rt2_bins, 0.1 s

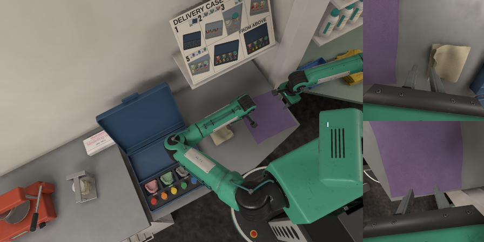R 436 -191 82, 0 14 -99, 100 0 0, 46. L 471 73 57, 7 21 -98, 0 98 21, 28. Base. Camera 56 383 1365, 39 -5 -92, -43 -89 -14

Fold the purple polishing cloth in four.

0 128 128 128 128 128 128 148 128 127 131 126 128 128 191 128 128 128
